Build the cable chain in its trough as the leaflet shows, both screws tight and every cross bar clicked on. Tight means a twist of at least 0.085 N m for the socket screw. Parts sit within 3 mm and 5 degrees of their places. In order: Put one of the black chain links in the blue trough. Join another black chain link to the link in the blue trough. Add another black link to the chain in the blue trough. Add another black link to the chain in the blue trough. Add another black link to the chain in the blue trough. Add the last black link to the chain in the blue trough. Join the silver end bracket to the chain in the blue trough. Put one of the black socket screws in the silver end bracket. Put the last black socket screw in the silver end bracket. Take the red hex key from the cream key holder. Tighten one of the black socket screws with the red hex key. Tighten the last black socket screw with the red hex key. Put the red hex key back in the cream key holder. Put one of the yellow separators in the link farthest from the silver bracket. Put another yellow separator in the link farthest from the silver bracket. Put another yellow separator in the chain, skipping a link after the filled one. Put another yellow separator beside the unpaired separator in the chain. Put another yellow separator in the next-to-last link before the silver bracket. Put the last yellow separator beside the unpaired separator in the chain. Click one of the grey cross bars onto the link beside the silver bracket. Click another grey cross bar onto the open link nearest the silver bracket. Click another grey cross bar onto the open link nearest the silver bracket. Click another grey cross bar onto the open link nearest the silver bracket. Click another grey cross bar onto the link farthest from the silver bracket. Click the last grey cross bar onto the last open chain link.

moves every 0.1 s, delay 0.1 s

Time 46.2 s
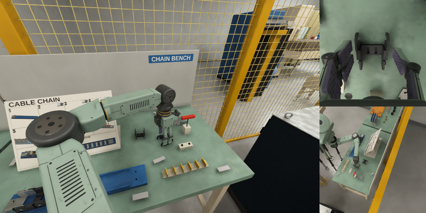C531 R505617361500600500457500590068e434557304 E480531

R500505500
R500503500500500500477
hold
hold
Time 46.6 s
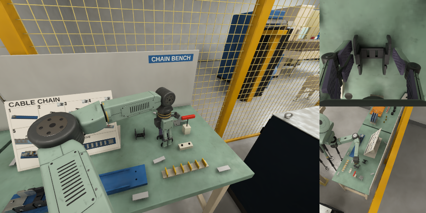C531 R505619360500600500457500590068e434558304 E480531

hold
hold
hold
hold
